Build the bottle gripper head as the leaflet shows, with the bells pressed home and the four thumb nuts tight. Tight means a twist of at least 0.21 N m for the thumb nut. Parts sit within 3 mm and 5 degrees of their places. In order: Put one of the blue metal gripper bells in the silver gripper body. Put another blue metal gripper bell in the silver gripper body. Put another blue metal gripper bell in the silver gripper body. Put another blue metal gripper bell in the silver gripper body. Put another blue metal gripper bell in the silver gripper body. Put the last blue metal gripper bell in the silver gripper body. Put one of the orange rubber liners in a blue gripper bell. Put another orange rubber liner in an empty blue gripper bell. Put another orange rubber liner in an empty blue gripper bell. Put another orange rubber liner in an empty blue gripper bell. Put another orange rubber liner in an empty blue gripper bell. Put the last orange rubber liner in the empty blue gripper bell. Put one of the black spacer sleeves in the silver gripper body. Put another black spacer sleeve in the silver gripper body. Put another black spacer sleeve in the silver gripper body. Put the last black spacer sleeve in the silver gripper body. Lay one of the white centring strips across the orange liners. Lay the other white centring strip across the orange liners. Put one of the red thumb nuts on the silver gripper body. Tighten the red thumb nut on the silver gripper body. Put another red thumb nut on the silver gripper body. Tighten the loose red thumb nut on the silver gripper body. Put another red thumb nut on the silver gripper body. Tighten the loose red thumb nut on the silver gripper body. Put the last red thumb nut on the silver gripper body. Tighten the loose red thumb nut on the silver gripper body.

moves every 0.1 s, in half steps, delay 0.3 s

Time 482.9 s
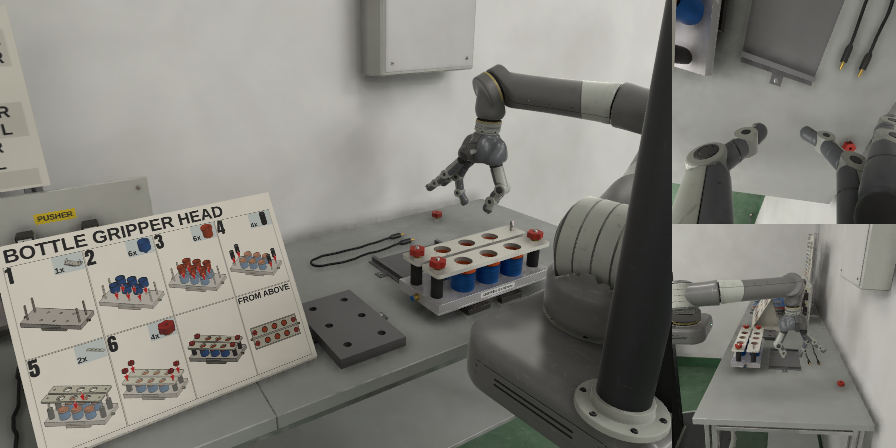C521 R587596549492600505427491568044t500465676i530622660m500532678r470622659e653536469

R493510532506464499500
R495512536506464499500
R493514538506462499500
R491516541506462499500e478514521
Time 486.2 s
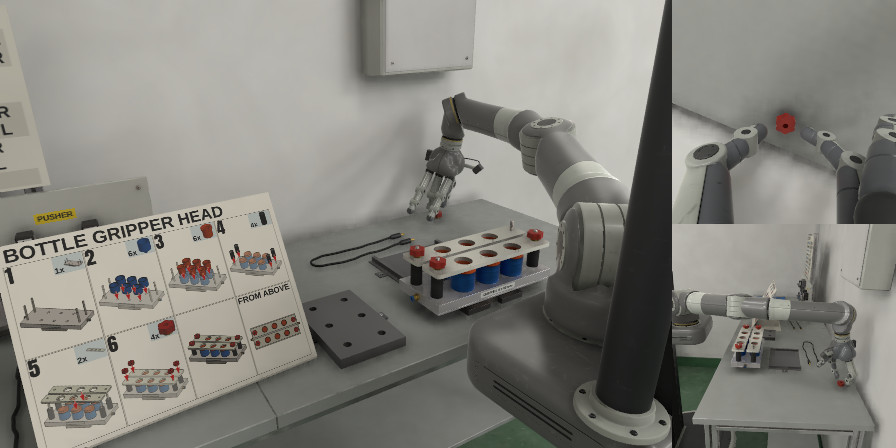C521 R574615599486598511442501419044t500465676i530622660m500532678r470622659e606551495

R500510497
hold
hold
hold
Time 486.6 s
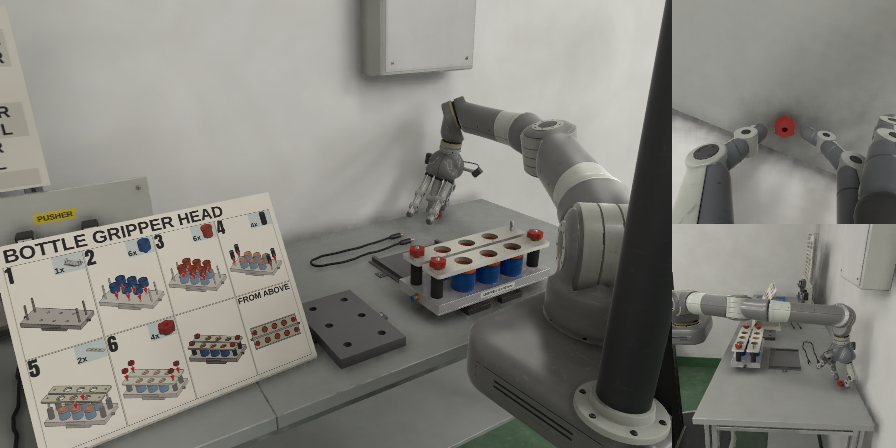C521 R573617599486598511442501419044t500465676i530622660m500532678r470622659e607552495

R502502501
R502506501
R500506500
R500506500
hold
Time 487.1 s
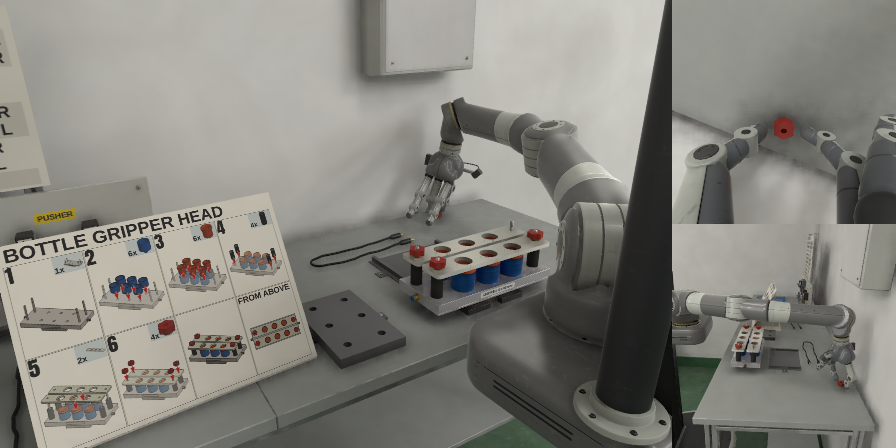C521 R574618599486598511442501419044t500465676i530622660m500532678r470622659e607552495

hold
hold
R498500499
Rt500505500i500503497m500496500r500503498
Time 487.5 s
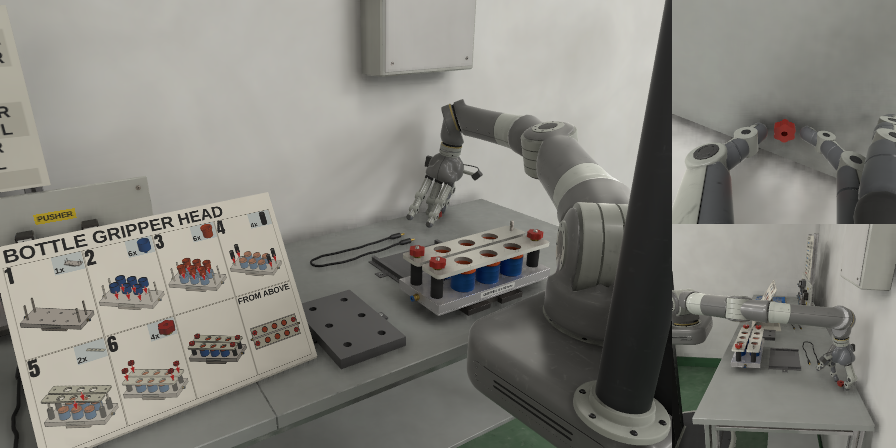C521 R574619599486598511442501419044t500465676i530622660m500532678r470622659e607553495

Rt500506500m500495500
Rm500495500
Rt500506500m500495500
Rt500506500m500495500
Rt500506500m500495500
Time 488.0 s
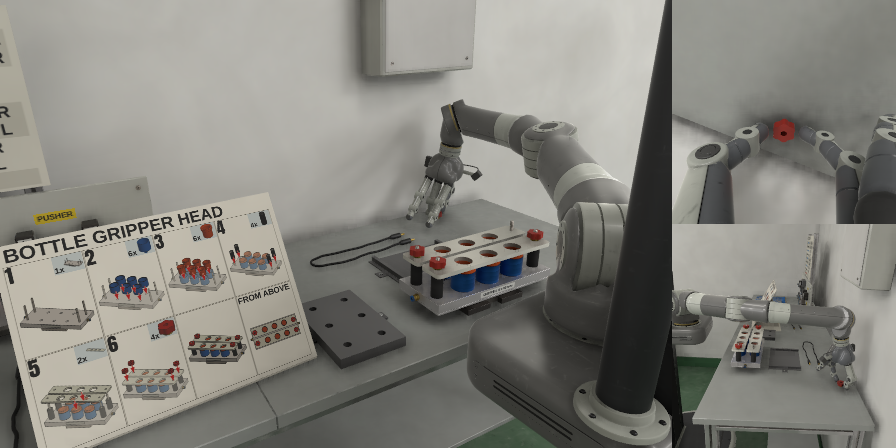C521 R573619599486598511442501419036t500469676i530621660m500529678r470624658e607553495

Rt500501500m500499500
Rt500504498i500503497m500493497r500498502
Rt500508497i500499501m500486495r500493506
R498502499t500512495i500495504m500482493r500493506
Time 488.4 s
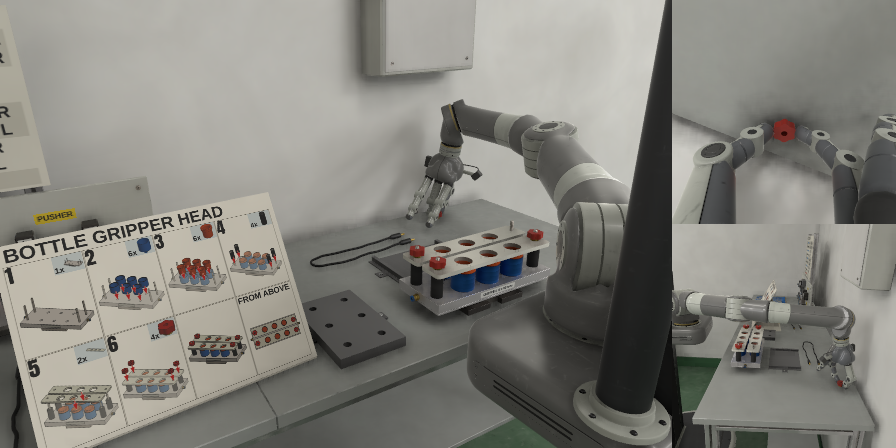C521 R573619599486598511442501419028t500474676i530621660m500525679r470624657e607553495

R498504499t500512496i500493506m500483494r500492506
Ri500492506r500492506
Ri500493505m500483494r500492506
Rr500492505
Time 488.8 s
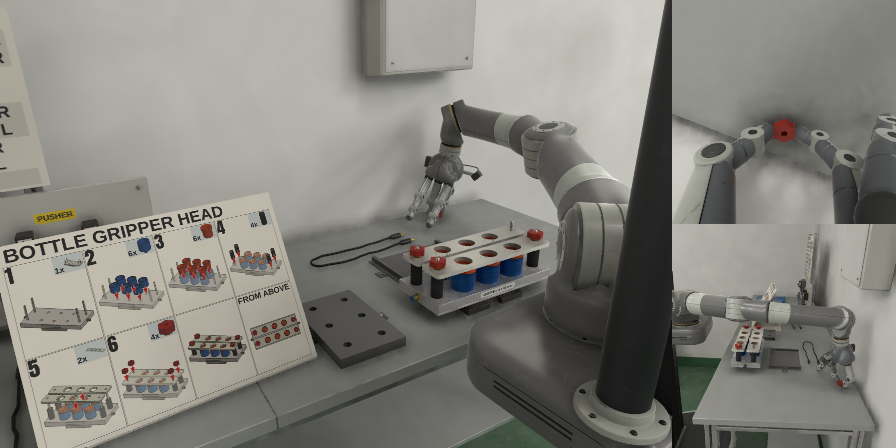C521 R573619598486598511442501419025t500475675i530617663m500523677r470618662e607553495

Ri500499501r500492505
R501500498r500492505
Rr500492505
R500496500r500492504
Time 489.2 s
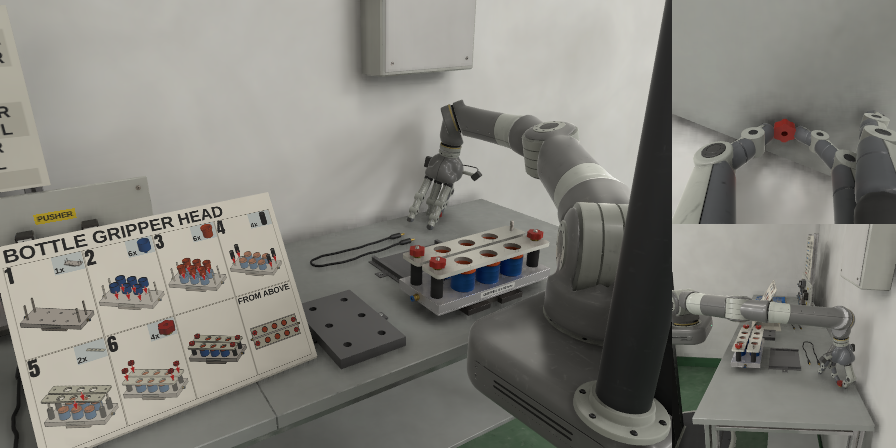C521 R573619598486598511442501419025t500475675i530607671m500523677r470608669e607553495

R500490500
R500486497
R505484491r500497501
R508478483e528492494
